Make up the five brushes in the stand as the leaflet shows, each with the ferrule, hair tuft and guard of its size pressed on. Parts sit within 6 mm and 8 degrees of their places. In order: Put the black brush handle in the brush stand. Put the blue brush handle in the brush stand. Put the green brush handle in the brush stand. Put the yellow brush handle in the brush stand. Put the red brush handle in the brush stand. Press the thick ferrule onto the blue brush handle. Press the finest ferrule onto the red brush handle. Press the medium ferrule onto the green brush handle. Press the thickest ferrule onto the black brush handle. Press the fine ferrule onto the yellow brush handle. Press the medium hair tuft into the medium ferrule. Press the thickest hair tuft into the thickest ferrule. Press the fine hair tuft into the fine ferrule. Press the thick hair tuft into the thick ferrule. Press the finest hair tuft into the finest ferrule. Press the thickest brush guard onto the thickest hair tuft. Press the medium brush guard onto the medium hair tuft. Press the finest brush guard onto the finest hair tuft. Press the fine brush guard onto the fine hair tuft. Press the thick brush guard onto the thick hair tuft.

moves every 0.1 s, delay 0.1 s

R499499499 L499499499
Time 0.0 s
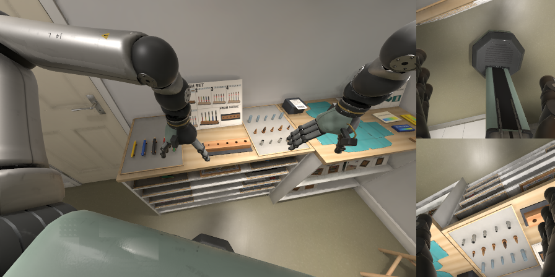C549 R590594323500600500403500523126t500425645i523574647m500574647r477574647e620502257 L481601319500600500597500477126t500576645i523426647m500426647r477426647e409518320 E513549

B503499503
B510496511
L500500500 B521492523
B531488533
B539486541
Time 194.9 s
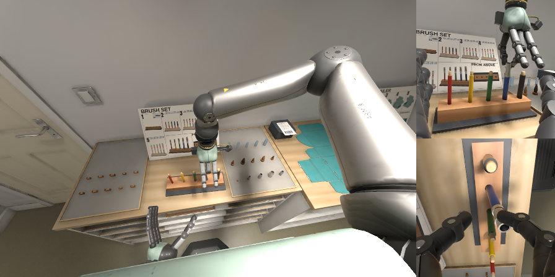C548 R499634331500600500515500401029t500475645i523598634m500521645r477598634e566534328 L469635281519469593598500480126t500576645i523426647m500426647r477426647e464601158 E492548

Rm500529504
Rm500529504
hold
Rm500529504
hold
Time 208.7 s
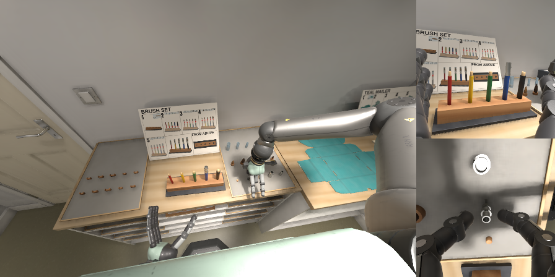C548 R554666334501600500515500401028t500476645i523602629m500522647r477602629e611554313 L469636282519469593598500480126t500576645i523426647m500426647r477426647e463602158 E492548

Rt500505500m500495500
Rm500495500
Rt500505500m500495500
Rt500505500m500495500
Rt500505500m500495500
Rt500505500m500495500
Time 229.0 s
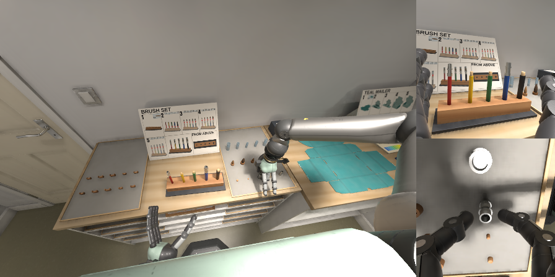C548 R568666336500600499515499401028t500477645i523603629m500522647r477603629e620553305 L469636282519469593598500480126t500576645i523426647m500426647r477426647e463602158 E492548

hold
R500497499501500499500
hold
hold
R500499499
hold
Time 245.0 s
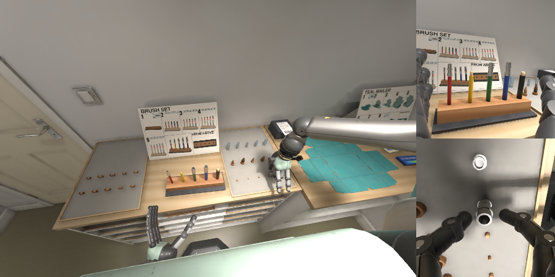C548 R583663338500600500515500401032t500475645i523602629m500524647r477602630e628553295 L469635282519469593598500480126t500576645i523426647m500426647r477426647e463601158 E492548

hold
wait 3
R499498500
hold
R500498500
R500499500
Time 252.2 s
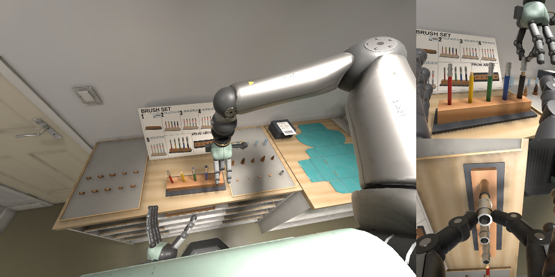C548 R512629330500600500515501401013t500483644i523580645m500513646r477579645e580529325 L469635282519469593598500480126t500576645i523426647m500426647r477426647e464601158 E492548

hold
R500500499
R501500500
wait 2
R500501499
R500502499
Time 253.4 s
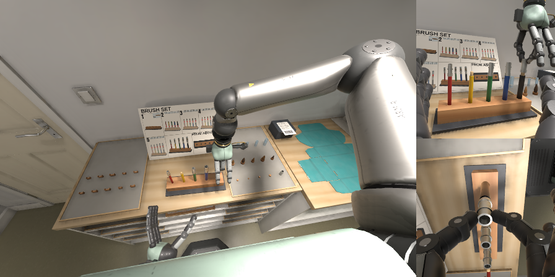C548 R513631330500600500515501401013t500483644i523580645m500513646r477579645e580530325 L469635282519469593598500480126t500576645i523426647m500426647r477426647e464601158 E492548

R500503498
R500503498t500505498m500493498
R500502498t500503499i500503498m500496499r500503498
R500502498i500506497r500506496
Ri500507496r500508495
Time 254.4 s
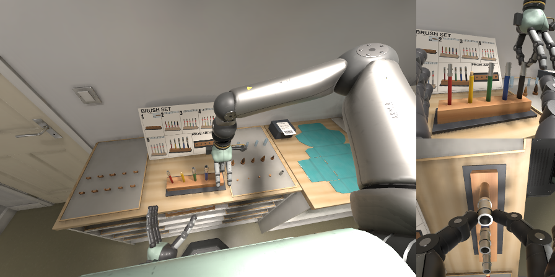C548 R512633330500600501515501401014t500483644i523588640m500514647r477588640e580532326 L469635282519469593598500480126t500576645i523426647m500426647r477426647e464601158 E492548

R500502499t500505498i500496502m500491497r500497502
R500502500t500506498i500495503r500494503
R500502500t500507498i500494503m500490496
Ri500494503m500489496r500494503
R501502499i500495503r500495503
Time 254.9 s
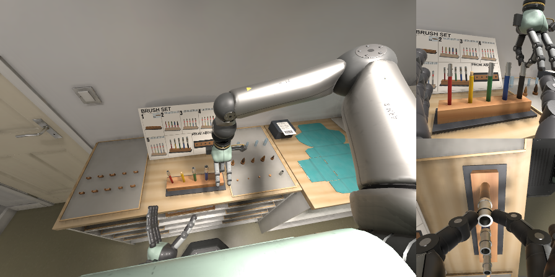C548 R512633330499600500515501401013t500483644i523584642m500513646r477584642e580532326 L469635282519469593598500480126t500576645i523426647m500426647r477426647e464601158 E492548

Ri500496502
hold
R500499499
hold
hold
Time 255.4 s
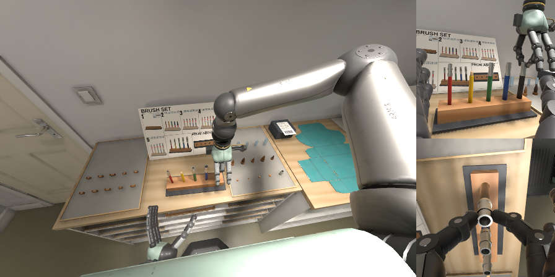C548 R512633330499600500515501401013t500483644i523578645m500513646r477579645e580532326 L469635282519469593598500480126t500576645i523426647m500426647r477426647e464601158 E492548

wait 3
Rt500504499m500495498r500499500
Rt500500499m500499500r500501500
R500499499t500499500m500501500r500501500
hold
Rt500499500m500501500r500499500
Rt500498500
Rt500494500i500502499m500505500r500501499
Rt500493500i500512493m500508500r500513493
Ri500514492r500514492
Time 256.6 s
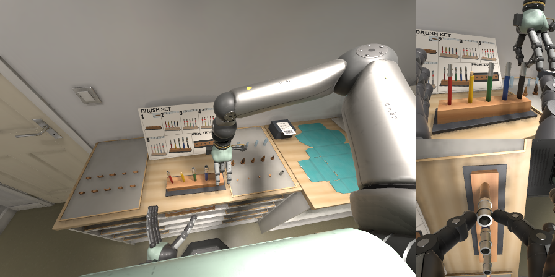C548 R512633330500600500515501401019t500480645i523579645m500516647r477579645e580532326 L469635282519469593598500480126t500576645i523426647m500426647r477426647e464601158 E492548

Rt500498500i500514492r500516489
Ri500511492r500511492
Ri500510492r500510493
Rr500506495
Ri500505496
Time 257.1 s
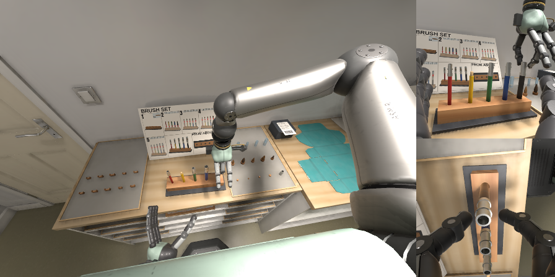C548 R512633330500600500515501401031t500475645i523597633m500523647r477599632e580532326 L469635282519469593598500480126t500576645i523426647m500426647r477426647e464601158 E492548

Rr500502498
Rr500502498
hold
Rr500504496
Rr500504496
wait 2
R500497498t500502501m500497500
R500495498t500503499i500499501m500494498r500503497
R500493499t500501500i500501500m500498500r500504496
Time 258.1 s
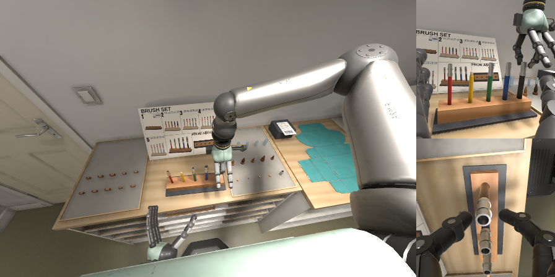C548 R512633330500600501515501401030t500475645i523602629m500523647r477599633e580532326 L469635282519469593598500480126t500576645i523426647m500426647r477426647e464601158 E492548

R500491499t500502500m500498500r500504496
R502489499t500500501m500501501r500504496e501490497
R508489500e505485494
R526491503m500501500e521485488
R545494505499500499500r500506494
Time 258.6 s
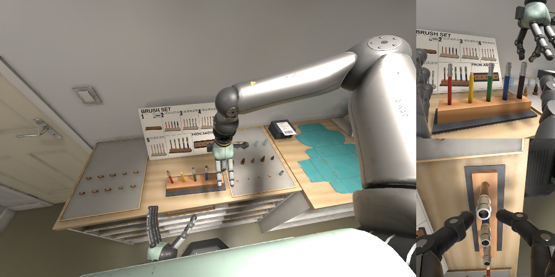C548 R514629330500600501515501401026t500477645i523601630m500520647r477598633e581528324 L469635282519469593598500480126t500576645i523426647m500426647r477426647e464601158 E492548

R552498506
R549502506
R547505506r500504496e538506479
R545508505
R544510503
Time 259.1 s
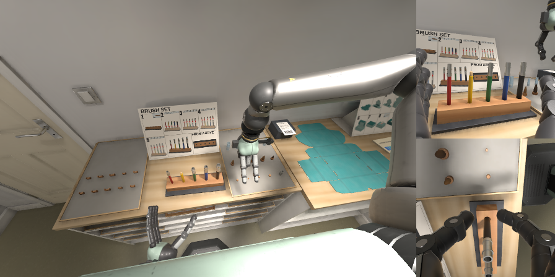C548 R539628334500600500515500401026t500477645i523601630m500521647r477599632e603527314 L469635282519469593598500480126t500576645i523426647m500426647r477426647e463601158 E492548

R544511503
R545514504
R544516505r500504496
R543518505
R542519505
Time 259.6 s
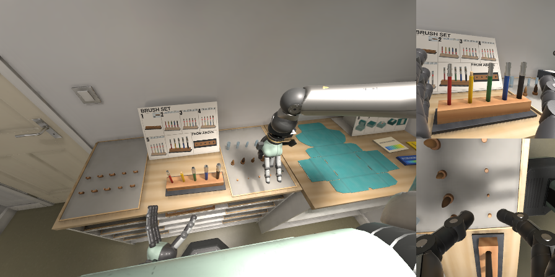C548 R564635337500600499515499401026t500477645i523601630m500521647r477598633e621535301 L469634282519469593598500480126t500576645i523426647m500426647r477426647e464601158 E492548

R541520504
R539521503r500504496
R539524503e516520481
R539527503
R533528503e510520488
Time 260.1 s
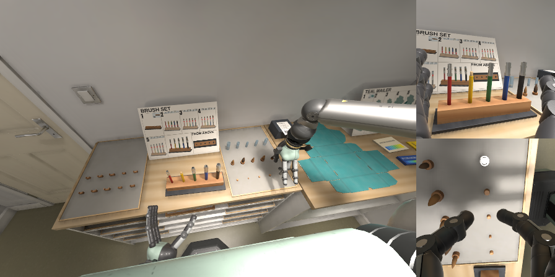C548 R587647340500600499515499401026t500477645i523601630m500521647r477598633e631545291 L469634282519469593598500480126t500576645i523426647m500426647r477426647e464601158 E492548

R525528503r500504496
R513525501r500506494
R503519499e500512501
R499512499
R499509499r500504496
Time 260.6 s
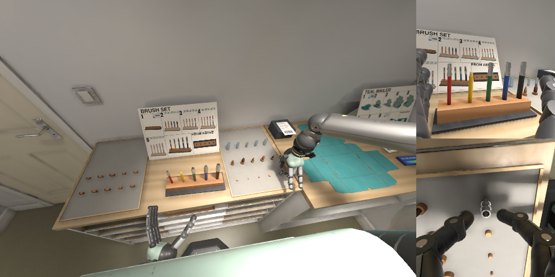C548 R598662341500600499515499401027t500477645i523601630m500521647r477599633e632553288 L469635282519469593598500480126t500576645i523426647m500426647r477426647e463601158 E492548

R498504500
hold
R499499499
hold
Rr500504496
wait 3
Rr500504496
R498499499
hold
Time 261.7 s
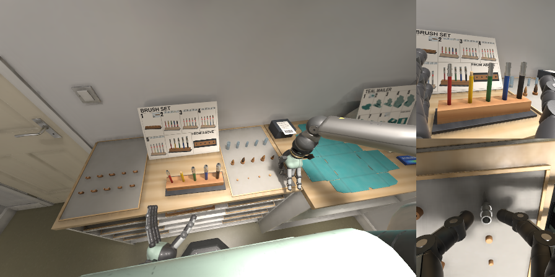C548 R598664341500600500515500401027t500477645i523601630m500521647r477598633e632554289 L469634282519469593598500480126t500576645i523426647m500426647r477426647e464601158 E492548

hold
Rr500504496
hold
R499498499r500506494
hold
R499498499
R499498498r500504496
hold
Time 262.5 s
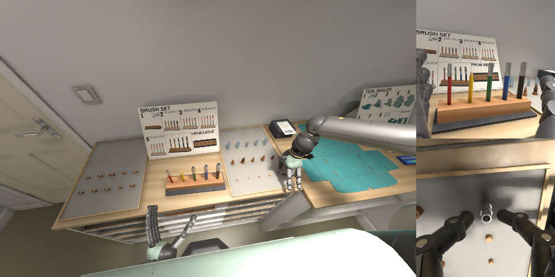C548 R598664341500600500515500401027t500477645i523601630m500521647r477599632e632554289 L469634282519469593598500480126t500576645i523426647m500426647r477426647e464601158 E492548

hold
hold
Rt500505500m500496500
Rt500506500m500495500r500504496
Rt500506500m500495500
Rt500506500m500495500
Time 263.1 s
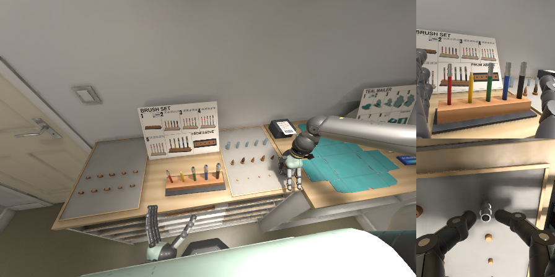C548 R598664341500600500515500401019t500481645i523601630m500517647r477598633e632554289 L469634282519469593598500480126t500576645i523426647m500426647r477426647e464601158 E492548

Rt500506500m500495500
Rt500506500m500495500
Rt500506500m500495500
Rt500502499m500497499
Rt500505497i500499500m500492496r500503498
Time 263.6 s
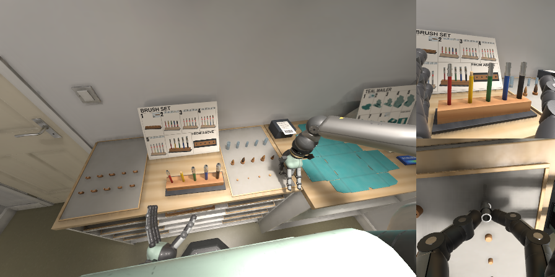C548 R598664341500600500515500401009t500487646i523601630m500513648r477598633e632554289 L469634282519469593598500480126t500576645i523426647m500426647r477426647e464601158 E492548

Rt500507496i500496503m500487494r500499501
Ri500493505m500488495r500495504
Rt500508497i500494504r500493506
Ri500497502r500493505
Rt500505498m500492497
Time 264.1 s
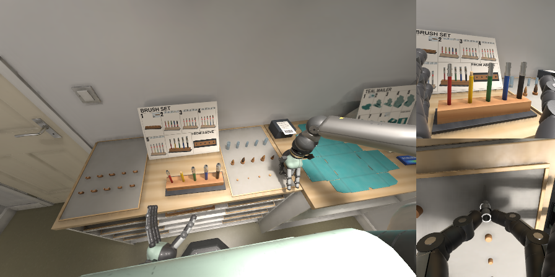C548 R598664341500600500515500401007t500488645i523589640m500512646r477594637e632554289 L469634282519469593598500480126t500576645i523426647m500426647r477426647e464601158 E492548

Rt500503499i500504498m500494498r500499500
Ri500506496r500504497
Rr500507495
Ri500504497
hold
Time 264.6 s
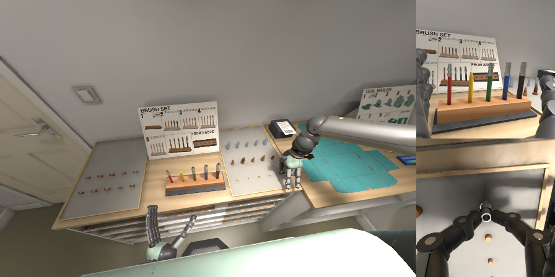C548 R598664341500600500515500401008t500487645i523593637m500512647r477589640e632554289 L469634282519469593598500480126t500576645i523426647m500426647r477426647e464601158 E492548

hold
hold
Ri500503498r500504497
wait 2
R499498499
R499497499
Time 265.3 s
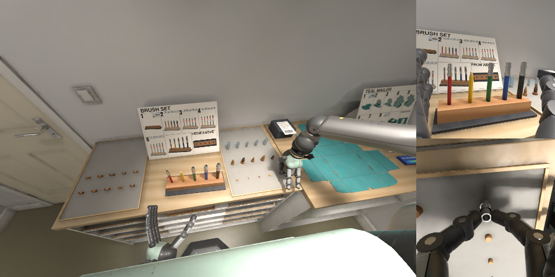C548 R598664341500600500515500401008t500487645i523595636m500512647r477593638e632554289 L469634282519469593598500480126t500576645i523426647m500426647r477426647e464601158 E492548

R500495499
R500493499
R498489499
R496486498
R488481497
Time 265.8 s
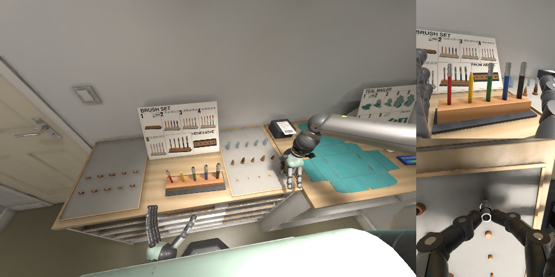C548 R598661341500600500515500401008t500487645i523595636m500512647r477593637e633553288 L469634282519469593598500480126t500576645i523426647m500426647r477426647e464601158 E492548

R478476496
R469471495
R462468494
R457468494
R455469495t500505498m500492497e487484520
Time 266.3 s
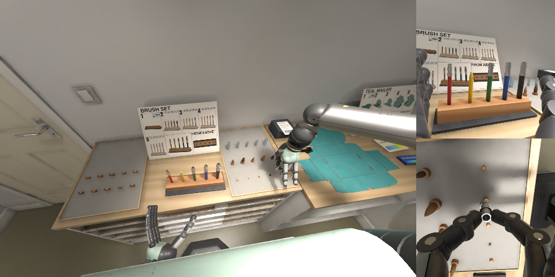C548 R585648339500600500515500401008t500487645i523595636m500512647r477593637e631549290 L469634282519469593598500480126t500576645i523426647m500426647r477426647e464601158 E492548

R456472495500499501500i500498501m500491496r500501499e482478522
R459475495t500506498i500497502m500490496r500499500e479473522
R460478495i500496503r500498501e476475522
R461480496t500507498i500493504m500489496
R460481495i500494504r500501499e473479520
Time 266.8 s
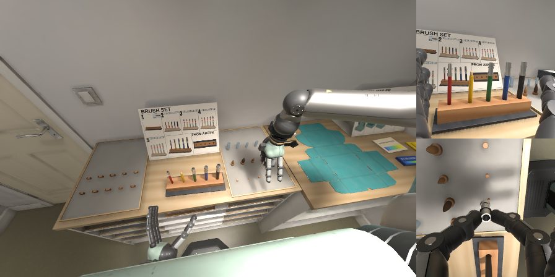C548 R562635337500600500516500401007t500487645i523593637m500512646r477588640e621539302 L469636282519469593598500480126t500576645i523426647m500426647r477426647e463601158 E492548

R458482493t500507497e470475520
R457484492i500496502r500503498
R456486492i500497502
R456488493i500497501e465488519
R457490494i500497501
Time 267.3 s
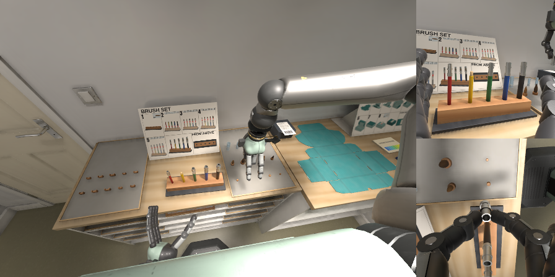C548 R540626334500600500516500401007t500488645i523585642m500512646r477585643e605529313 L469635282519469593598500480126t500576645i523426647m500426647r477426647e464601158 E492548

R457493495
R457496494i500496502
R457497494t500505498i500496502m500490496
R456498494t500503499i500499500m500494498r500505497e459496512
R455499494i500505497r500507495
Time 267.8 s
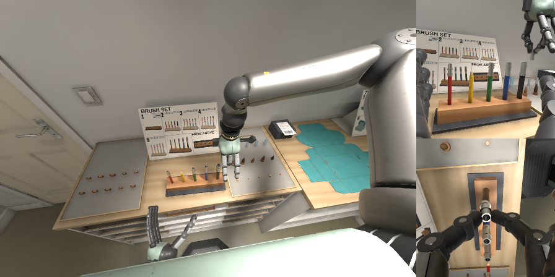C548 R516623331500600500516500401007t500488645i523580644m500512646r477586642e584526322 L469635282519469593598500480126t500576645i523426647m500426647r477426647e464601158 E492548

R454499494t500503499i500508496r500508495
R456499494i500508496r500506495
R458499495r500505496
R459499495i500503498r500502498e460500501
R459501494i500502498r500497501
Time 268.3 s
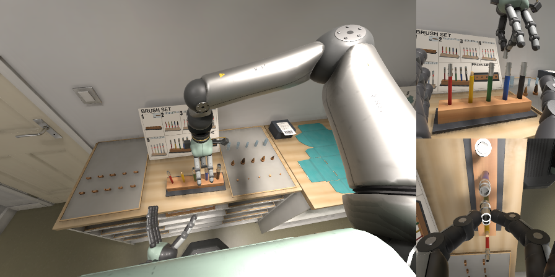C548 R492622328500600500516500401007t500487645i523587640m500512647r477593637e561525327 L469635282519469593598500480126t500576645i523426647m500426647r477426647e464601158 E492548

R459508493
R462515493
R475516495
R489513498
R497509498r500500501
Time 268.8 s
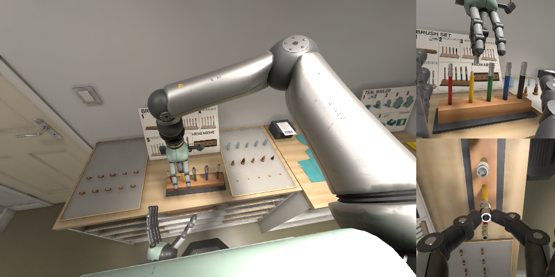C548 R473628326500600500516500401007t500487645i523589639m500512647r477590638e541529326 L470635282519469593598499480126t500576645i523426647m500426647r477426647e465601158 E492548

R500505498i500501500
R500502499
R500501499
hold
hold
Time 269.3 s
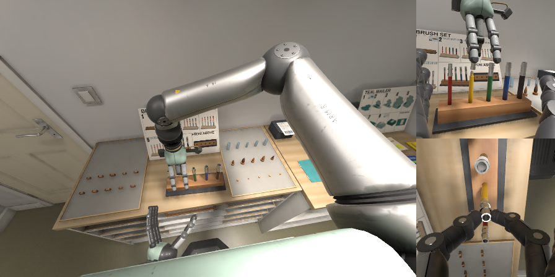C548 R471631325500600500516500401007t500487645i523590638m500512647r477590639e539532326 L469635282519469593598500480126t500576645i523426647m500426647r477426647e464601158 E492548

hold
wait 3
R502500499
hold
hold
R501499499
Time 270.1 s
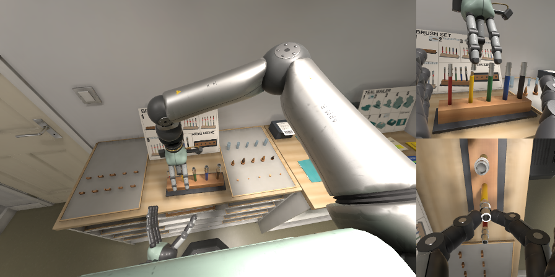C548 R471631325500600500516500401007t500487645i523590638m500512647r477590639e540532326 L469635282519469593598500480126t500576645i523426647m500426647r477426647e464601158 E492548

hold
R500499499
R499499500
hold
R499500500
R499501499
